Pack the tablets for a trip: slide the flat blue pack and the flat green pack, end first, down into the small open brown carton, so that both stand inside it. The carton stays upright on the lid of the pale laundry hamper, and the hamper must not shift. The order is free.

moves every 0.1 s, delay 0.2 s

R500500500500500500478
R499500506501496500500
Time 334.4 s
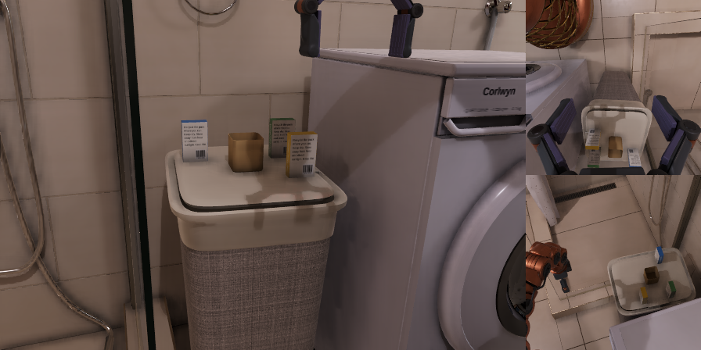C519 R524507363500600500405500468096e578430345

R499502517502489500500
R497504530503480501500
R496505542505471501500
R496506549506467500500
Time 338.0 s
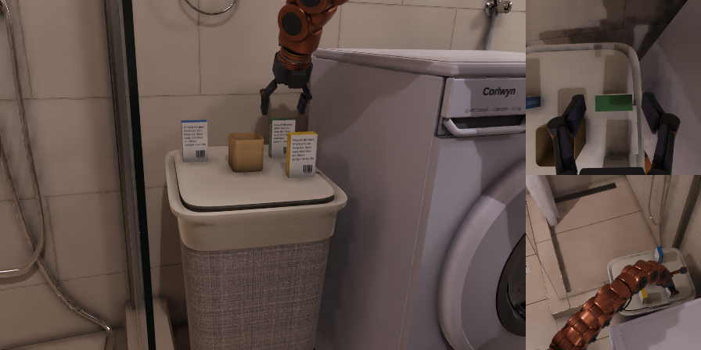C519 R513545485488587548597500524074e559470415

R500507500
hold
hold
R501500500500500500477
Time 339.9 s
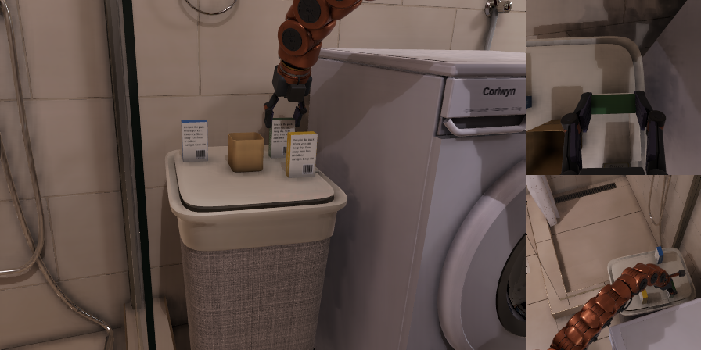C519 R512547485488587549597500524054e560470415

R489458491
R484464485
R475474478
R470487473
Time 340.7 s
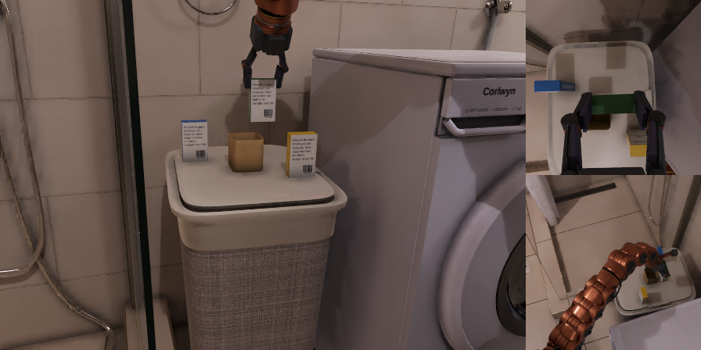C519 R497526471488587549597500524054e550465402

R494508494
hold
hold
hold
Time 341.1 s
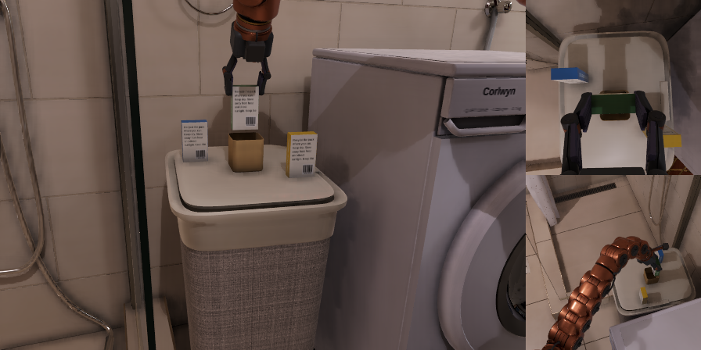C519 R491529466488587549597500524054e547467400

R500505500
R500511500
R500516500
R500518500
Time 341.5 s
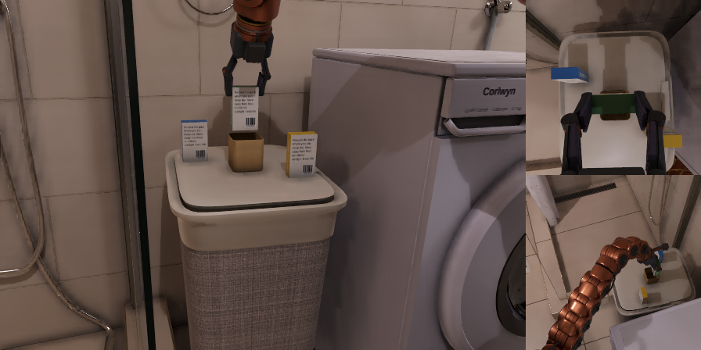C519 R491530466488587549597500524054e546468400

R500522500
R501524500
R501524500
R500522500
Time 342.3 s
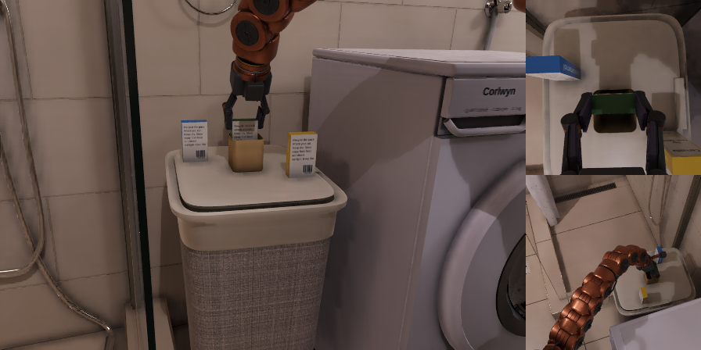C519 R492548466488587549597500523054e545474402

hold
R499500500500500500520
hold
hold
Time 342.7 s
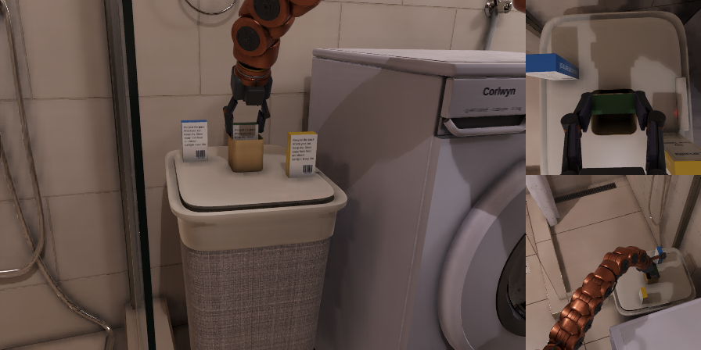C519 R492548466488587549597500524054e545475402

hold
hold
hold
hold
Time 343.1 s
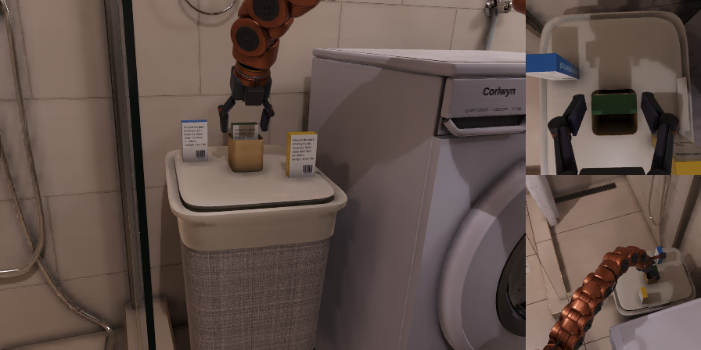C519 R491548466488587549597500524074e545475402

hold
R500492500
R499482500
R495474502504500501500
R489474504508500502500
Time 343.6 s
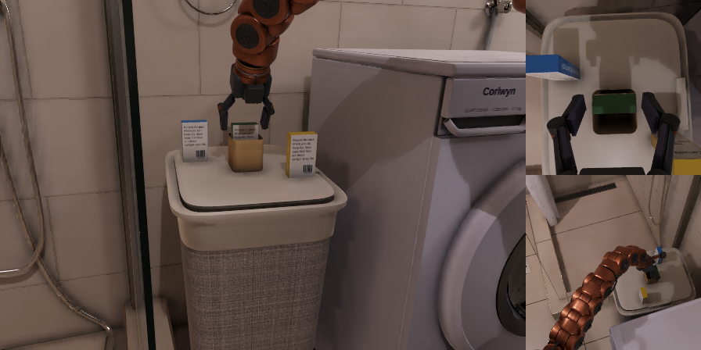C519 R491545466488586549597500524074e545473401

R480481506512500502500
R472490508515500503500e481514485
R467496508517500504500e478522486
R465497508518500505500
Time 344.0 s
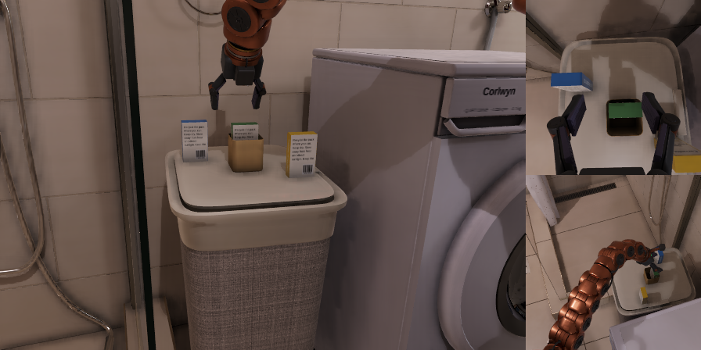C519 R483537468485578561597499524074e541475397

R465500509518500505500
R466502507518500505500
R472503507516499504500
R481508505512499503500
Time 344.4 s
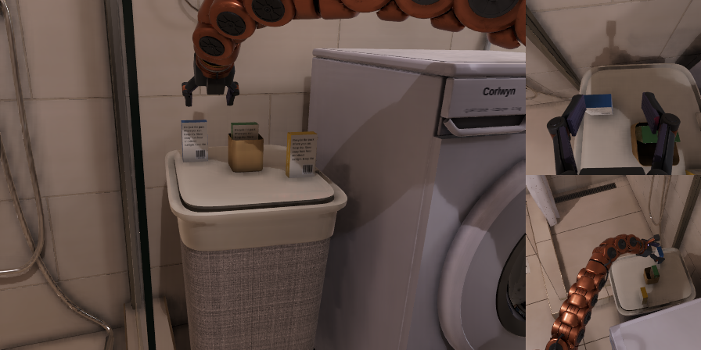C519 R469536472482560578597500523074e532488393

R490504503507499503500
hold
hold
hold
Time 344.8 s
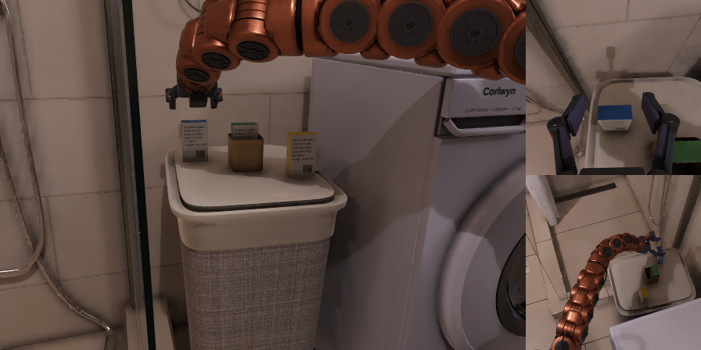C519 R464538473480550584597500524074e529496393

hold
R500507500
R500515500
R500521500
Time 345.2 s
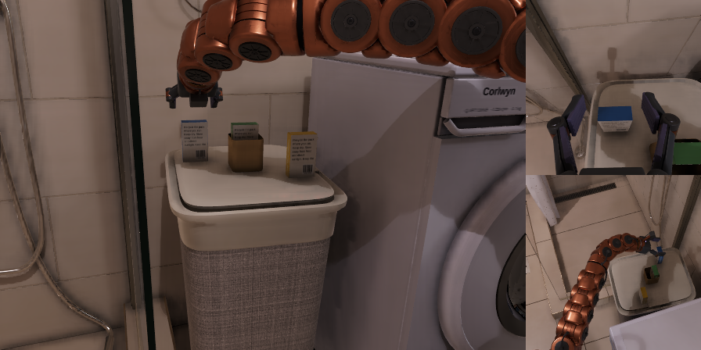C519 R464539473479550584597500524074e529497393

R501521500
R501518501
R501514500
R500508500
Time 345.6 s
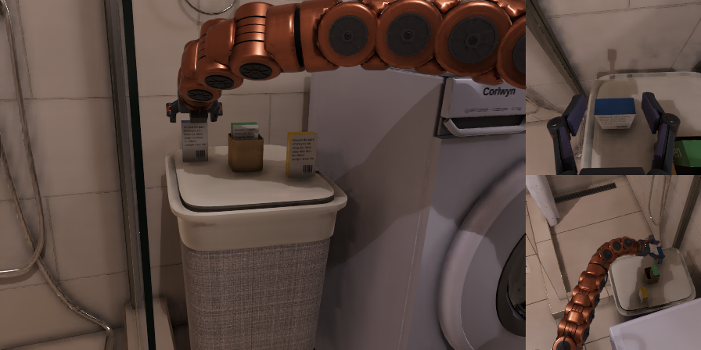C519 R464547473479550584597500524074e529501394

hold
R501500500
R501500499500500500476
hold
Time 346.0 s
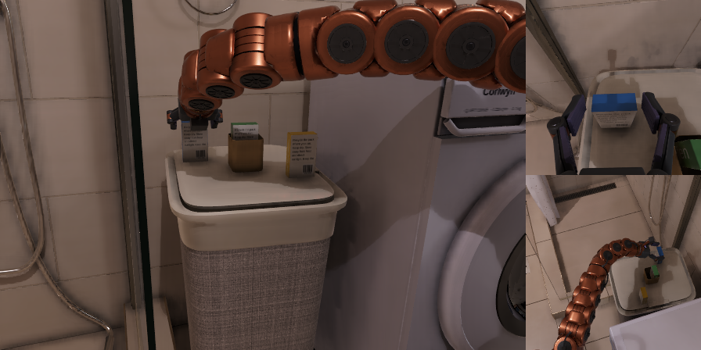C519 R464549473479550584597500524074e529503394

R500500500
hold
hold
hold
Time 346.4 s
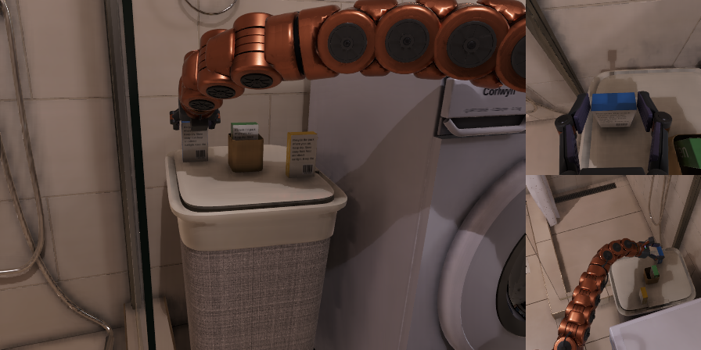C519 R464549473479550584597500524055e529503394

hold
hold
R500491500
R500481500
R501468500
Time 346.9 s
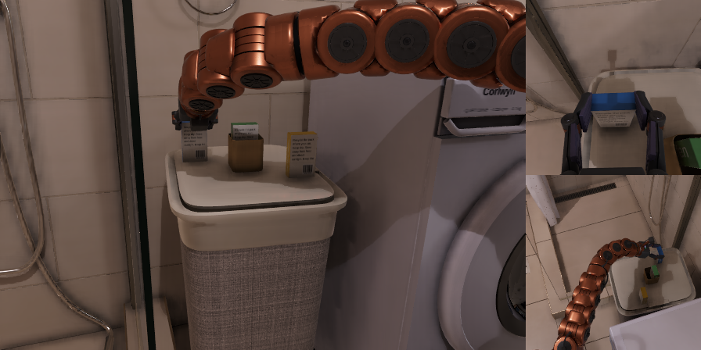C519 R464549473479550584597500524054e529502394

R502460499
R505455498
R510457495
R517463491
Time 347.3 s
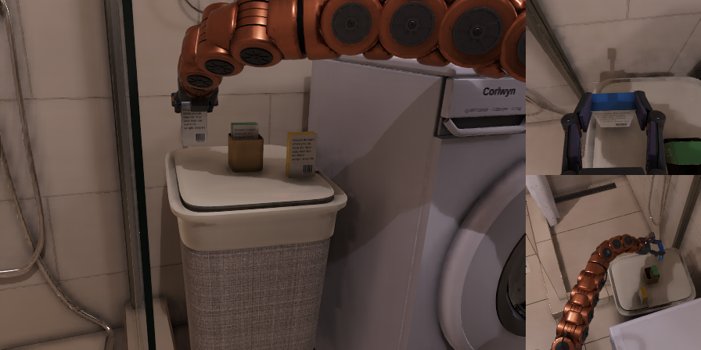C519 R464535472479550584597500524054e531492392

R525470487
R532482484
R537491482e527468477
R539498481
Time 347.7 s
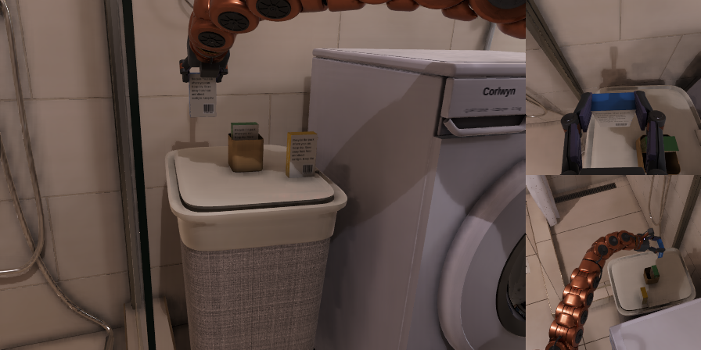C519 R473521468478549584597500524054e539475385

R541502483
R533506485
R523510490
R511509494
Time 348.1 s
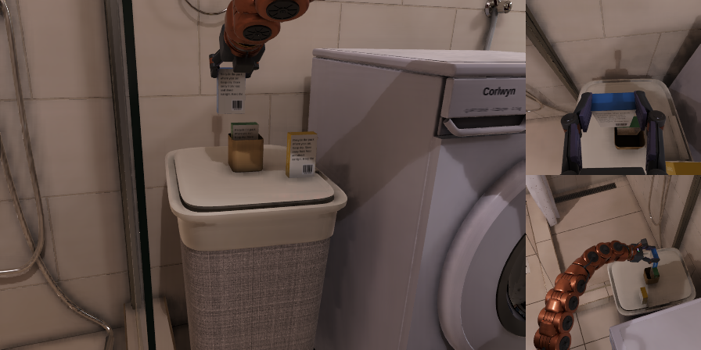C519 R489520460478549584597501525054e549466374

R504505498
hold
hold
R500506500
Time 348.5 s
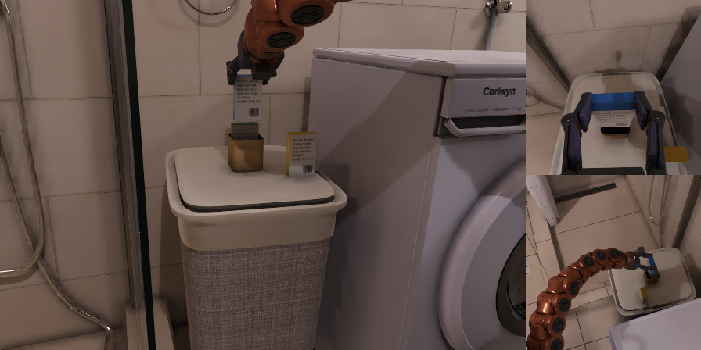C519 R493523459479550584597500524054e549465372

R500511499
R500514500
R500514500
R500515500
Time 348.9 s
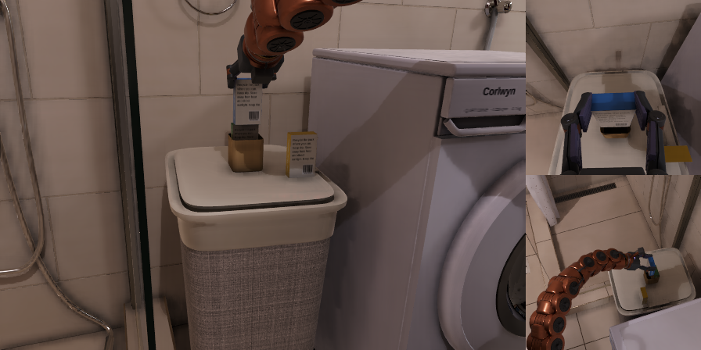C519 R493526458479550584597500524054e548468372

R500515500
R500516500
R500518500
R500521500
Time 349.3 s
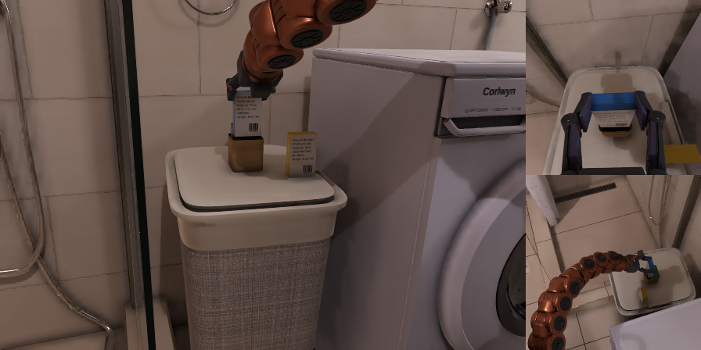C519 R493532458479550584597500524054e547472372

R501524500
R501524500
R501523501
R500518500
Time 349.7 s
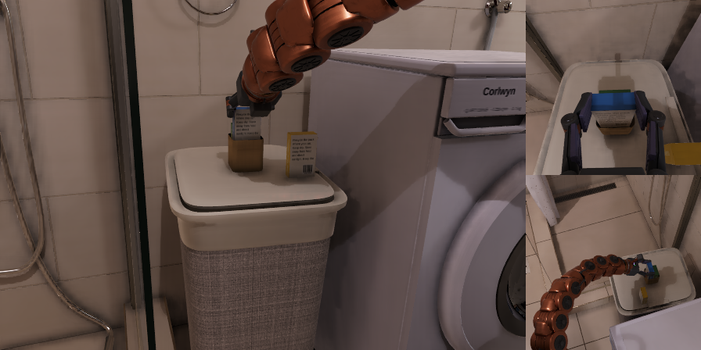C519 R493541458479550584597500524054e545479373

R500512500
R501506500
hold
hold
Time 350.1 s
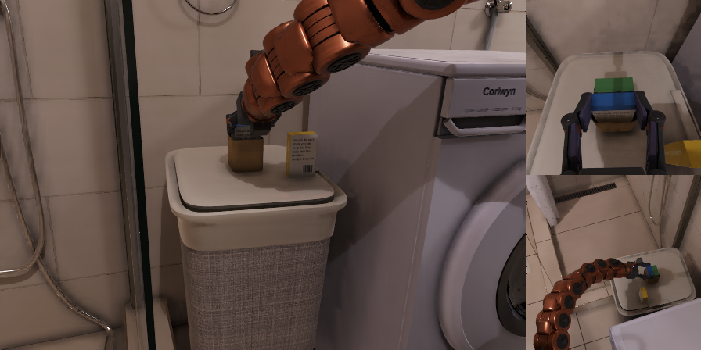C519 R493548459479550584597500524054e545484373

hold
R500500500500500500520
hold
R500500500
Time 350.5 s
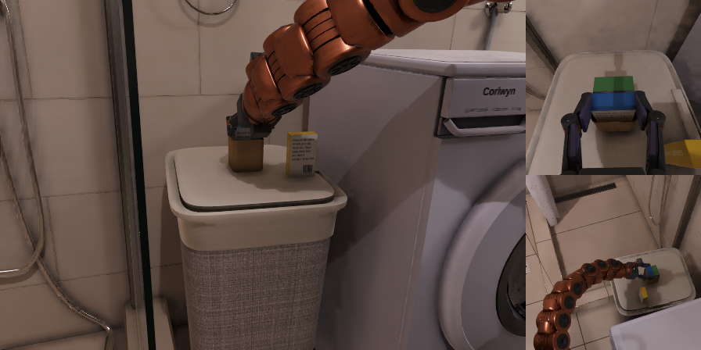C519 R493548458479550584597500524056e545484373

hold
hold
hold
R500495500
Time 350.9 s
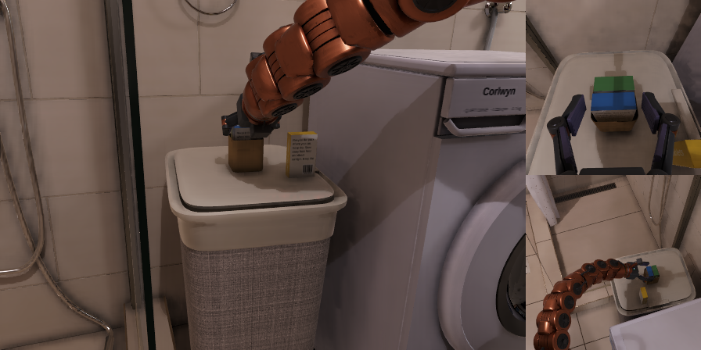C519 R493548458479550584597500524074e545484373

R500486500
R500474500
R501462500
R501453500
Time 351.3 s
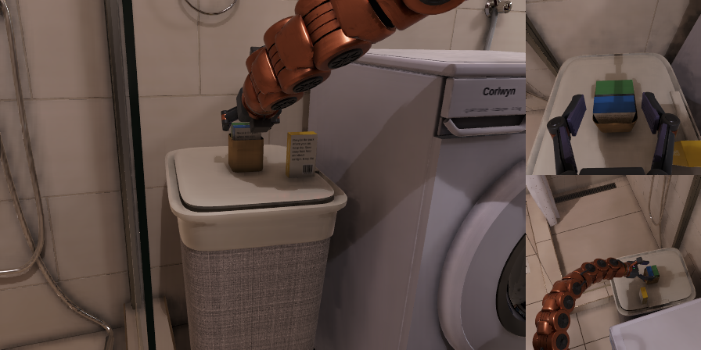C519 R493543458479550584597500524074e545479373

R500450500
R500457500
R499468500
R499480501
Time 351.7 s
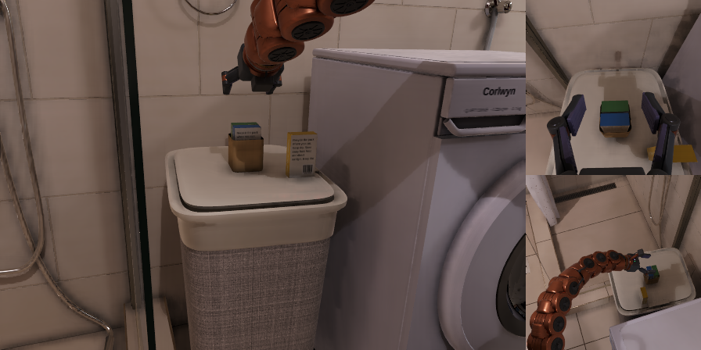C519 R493524458479550584597501524074e549466372

R500491501
hold
hold
hold
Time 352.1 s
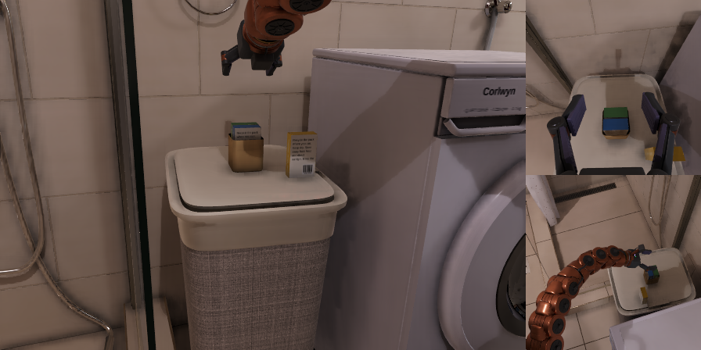C519 R493519458479550584597500524074e550463372

hold
hold
hold
hold
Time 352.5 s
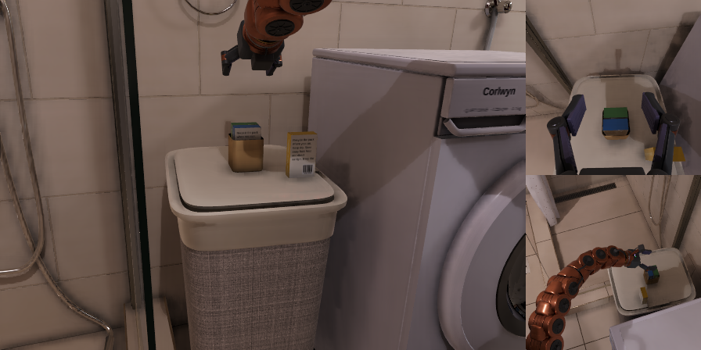C519 R493519458479550584597500524074e550463372

hold
hold
hold
hold
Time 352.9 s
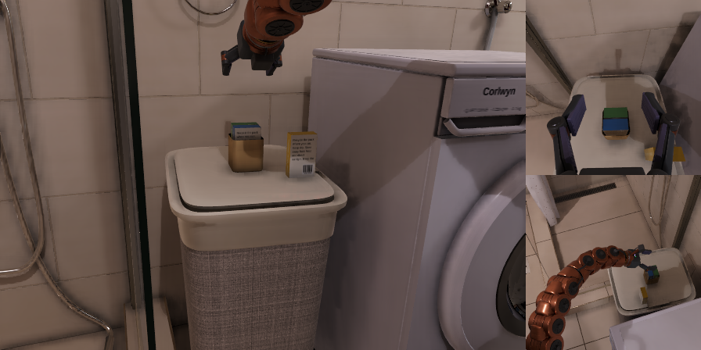C519 R493519458479550584597500524074e550463372

done
